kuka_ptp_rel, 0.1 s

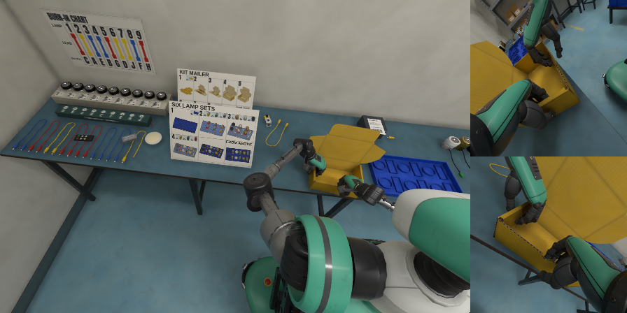R joints 30 39 -58 117 8 -78 63, 438 -92 850, 4 0 -100, 100 -1 4, 23, tips 15 28 124, 21 65 125, 4 66 125, -12 66 122, -28 68 109. L joints 58 24 -66 67 90 -64 -64, 513 34 839, 0 0 -100, 3 100 0, 5, tips 15 -35 123, 21 -55 124, 4 -57 124, -13 -57 121, -27 -59 109. Torso joints 314. Base. Camera -83 385 1746, 58 4 -82, 13 -99 5

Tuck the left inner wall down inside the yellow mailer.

R: PTP_REL {A1 -0.30, A2 0.38, A3 -0.03, A4 0.80, A5 -0.85, A6 0.01, A7 0.40}
R: GRIP(23.3)
L: GRIP(0.0)
